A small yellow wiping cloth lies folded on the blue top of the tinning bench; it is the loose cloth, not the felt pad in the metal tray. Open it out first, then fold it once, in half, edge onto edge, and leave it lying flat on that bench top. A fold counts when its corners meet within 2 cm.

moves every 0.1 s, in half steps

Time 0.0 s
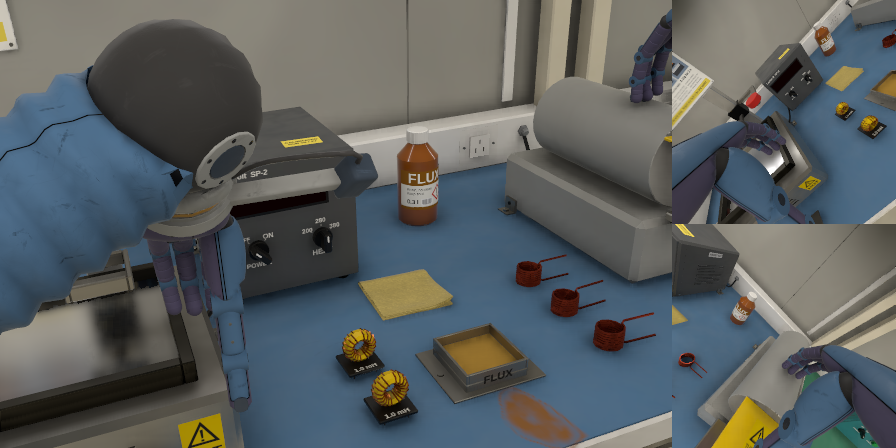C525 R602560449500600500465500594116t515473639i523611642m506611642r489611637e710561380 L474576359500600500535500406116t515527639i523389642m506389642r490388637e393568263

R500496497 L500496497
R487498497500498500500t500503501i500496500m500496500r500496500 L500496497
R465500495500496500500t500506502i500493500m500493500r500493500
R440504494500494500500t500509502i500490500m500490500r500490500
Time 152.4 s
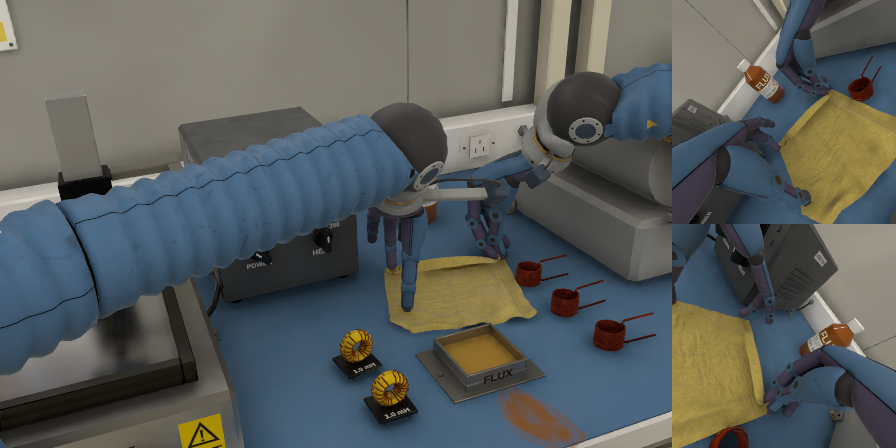C525 R550611459500600501429499571000t512535643i524541642m506545643r489542638e680538395 L516608432499600499504499400098t514484647i526351622m506392642r484349623e426555323

L498506499t500496500
L498504499t500496500
hold
Lt501497500
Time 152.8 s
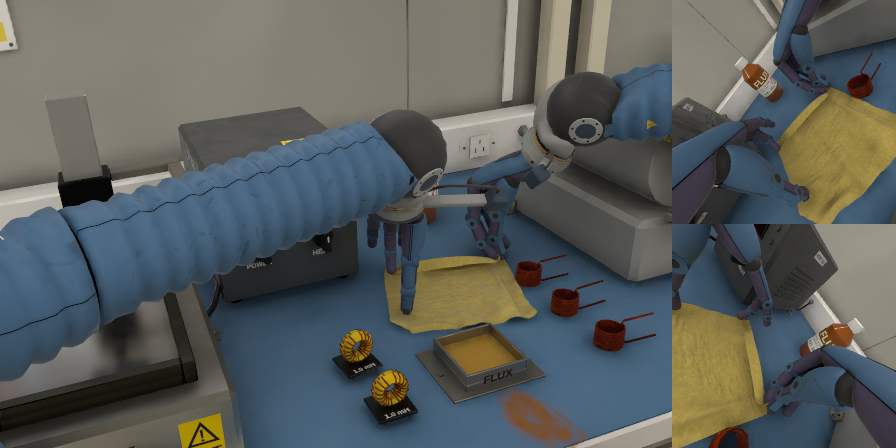C525 R550611459500600501429499571000t512535643i524541642m506545643r489542638e680538395 L516610432499600499504499400092t515479647i526351622m506392642r484349623e427555323

L500496497t501497500
Lt501497500
Lt502503500i500491492m499490499r498491492
Lt500497500m499489498
Lt498493500i501492492m498489498r498492492
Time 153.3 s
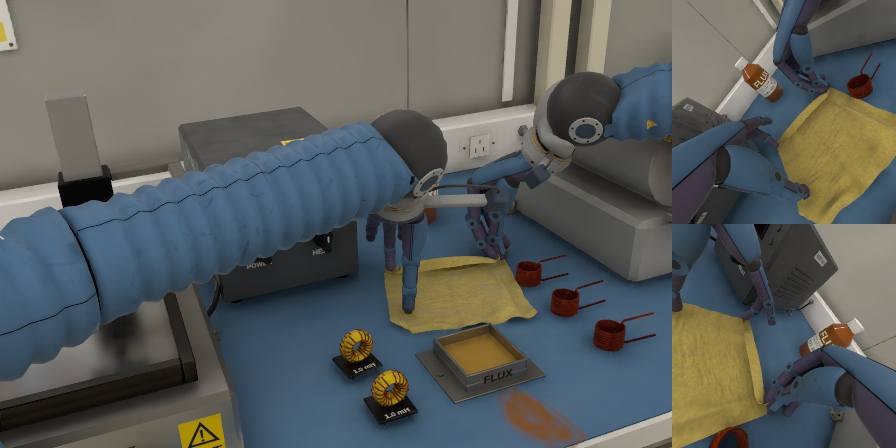C525 R550611459500600501429499571000t512535643i524541642m506545643r489542638e680538395 L516610432499600499504499400099t516476647i526343615m505382641r483340616e427555323

Lt499483499i501496495m499489497r499496496
Lt500484499m499489497
Lt502484498m500489496r500499499
Lt502485497m500489496
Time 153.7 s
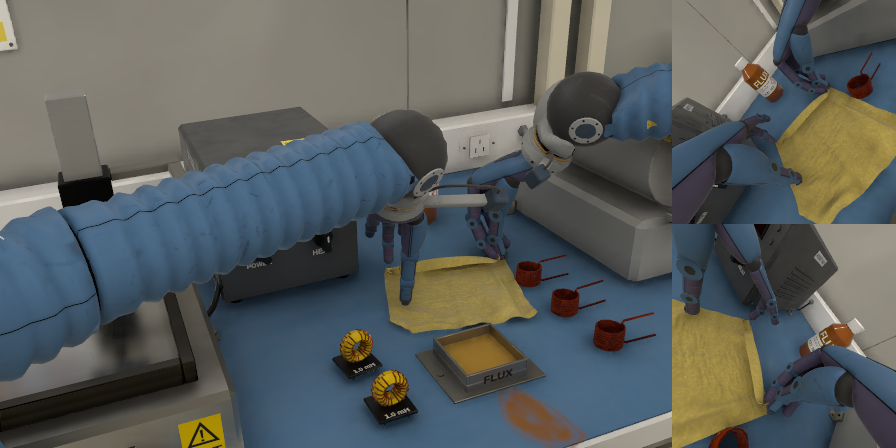C525 R550611459500600501429499571000t512535643i524541642m506545643r489542638e680538395 L516610432499600499504499400088t516457646i527340611m504368637r482337613e427555323

Lt503484496m500490496
Lt503482495m500492497
Lt503482494m500494498
Lt503485494m500495499
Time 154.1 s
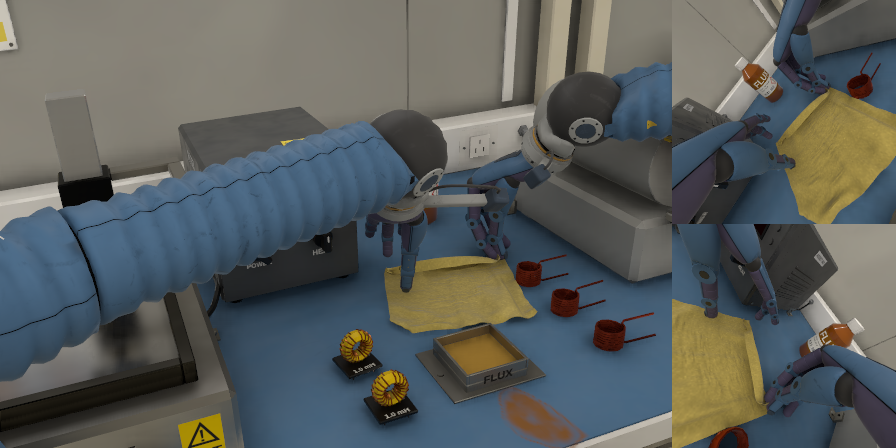C525 R550611459500600501429499571000t512535643i524541642m506545643r489542638e680538395 L516610432499600499504499400071t520435640i527340611m504358633r482337613e427555323

Lt502489496m500496499
Lt502492497m500496499
L500494497t501494497m500496499
L499492494t500499499m500496499
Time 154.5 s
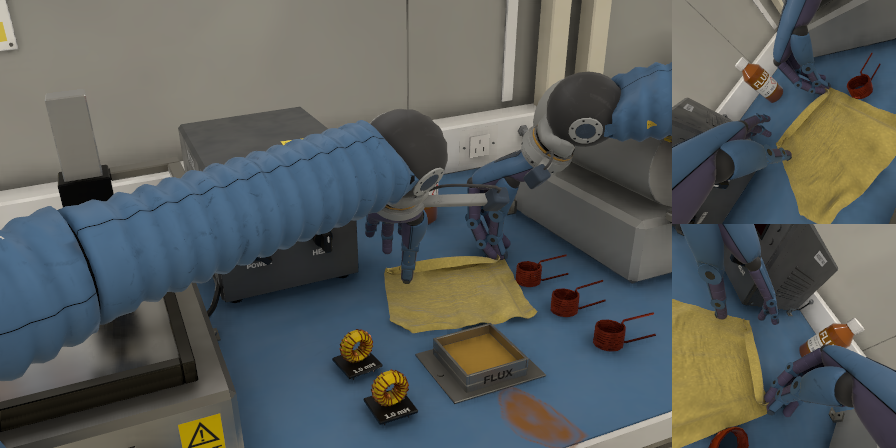C525 R550611459500600501429499571000t512535643i524541642m506545643r489542638e680538395 L516609432499600499504499400064t522425635i527340611m504352632r482337613e427555323

L502490491t500502501m500496499e502494501
L502488491m500496499
L502486491t500501501m500496499
L501490490t500499500m500496498
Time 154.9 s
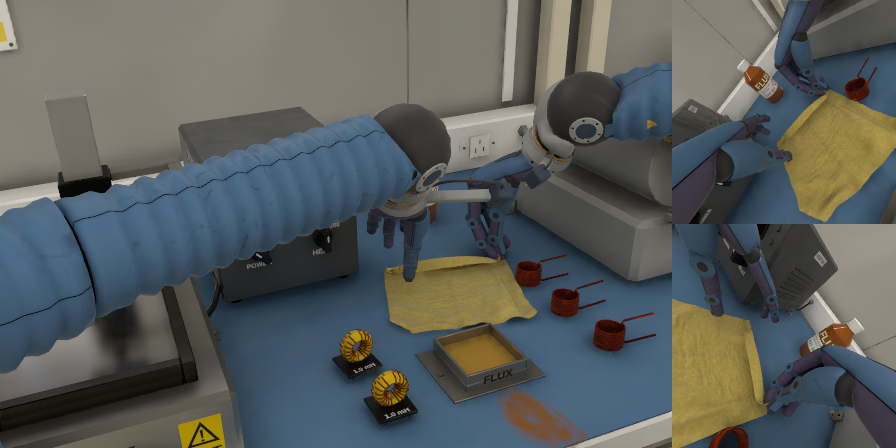C525 R550611459500600501429499571000t512535643i524541642m506545643r489542638e680538395 L516608430499600499504499400069t522427636i527340611m504347630r482337613e426554323

L506490490498496499500m500496498
L514492486495486496500t500501500m500496498
L525494482492478494500t499500500m500497498
L532496480491470492500t500499500m500497498
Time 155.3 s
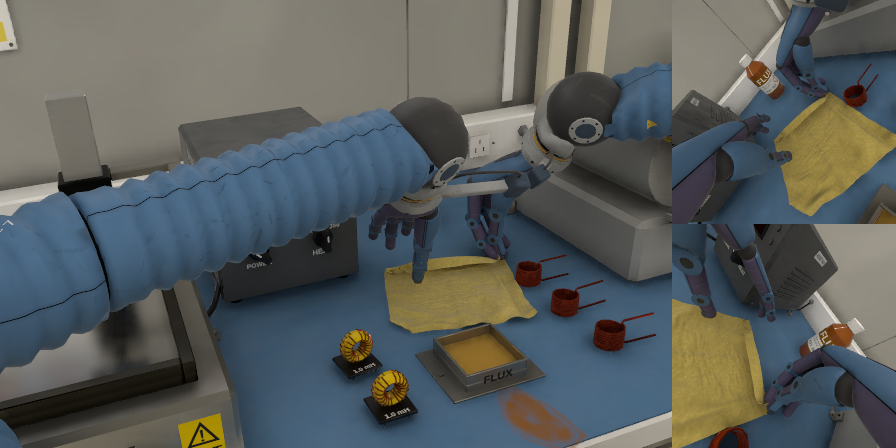C525 R550611459500600501429499571000t512535643i524541642m506545643r489542638e680538395 L521607427503600495516494401071t521427636i527340611m504342628r482337613e428553324

L535498477489464491500t500498499m500497498
L536498475486464491500t500499500e531502528
L535498477488466493500t500502501m500498499e529502527
L531498482491470492500t500502501m500498499e526506525
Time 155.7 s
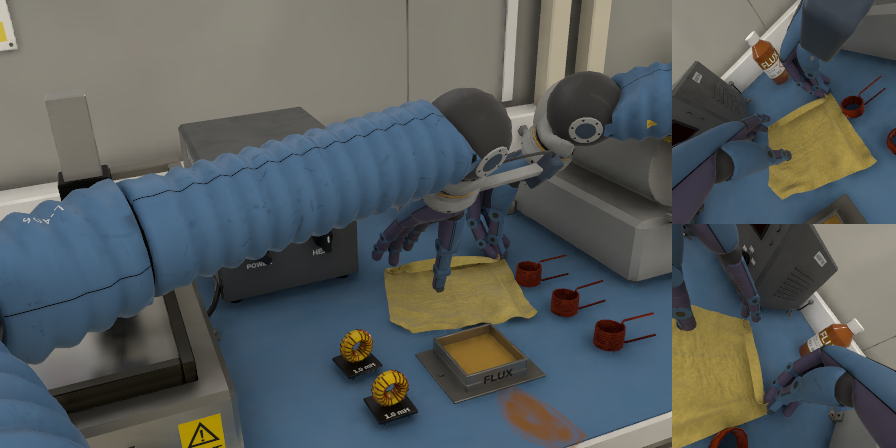C525 R550611459500600501429499571000t512535643i524541642m506545643r489542638e680538395 L528607423511599489538485409071t521425636i527340611m504339626r482337613e433553329

L524502484492478494500t500501500m500498499
Lm500498499
L501496496t500499499m500497499
L500500497500500500500t500498499m500497498
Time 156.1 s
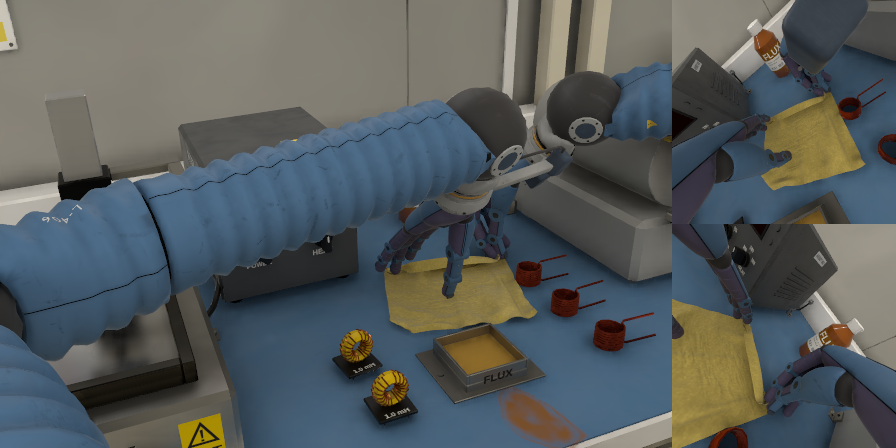C525 R550611459500600501429499571000t512535643i524541642m506545643r489542638e680539396 L531608421515598487546481413074t522426635i527340611m504335624r482337613e435554331

L500502497t501497499m500497497
L500502497m500496496
Lt501500500m500497498
Lt499502501
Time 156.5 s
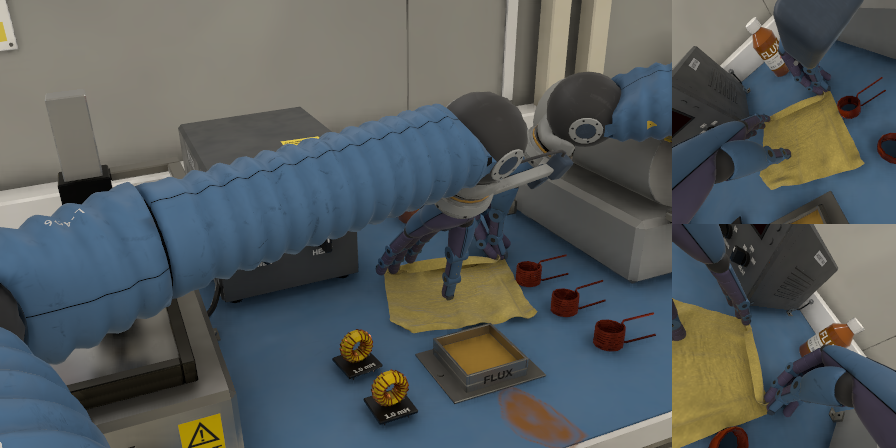C525 R550611459500600501429499571000t512535643i524541642m506545643r489542638e680539395 L531609421515598486547481414074t523424635i527340611m504331620r482337613e435555331

Lm500498499
Lt499501500m500497497
L498498499
hold
Lt501499500
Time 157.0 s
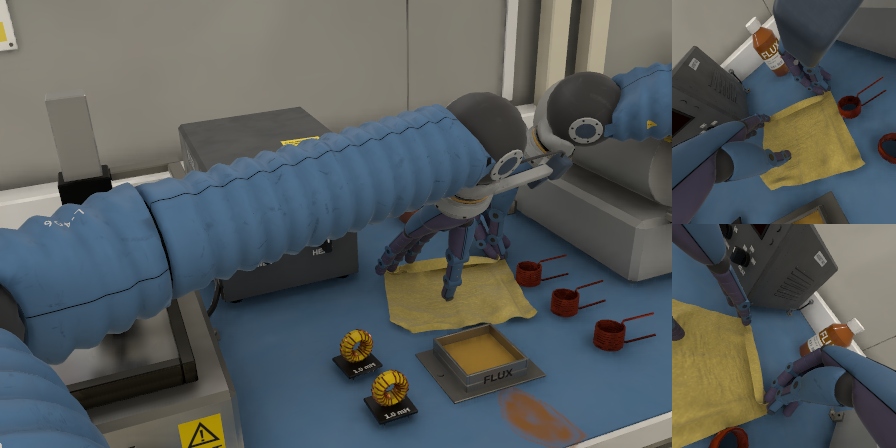C525 R550611459500600501429499571000t512535643i524541642m506545643r489542638e680539396 L531609421515598486547481414077t521425635i527340611m504328618r482337613e435555331

L495508491506506502500t501498500
L489520485513514506500t500499500
L487522487513512506500t500501501
L494514492
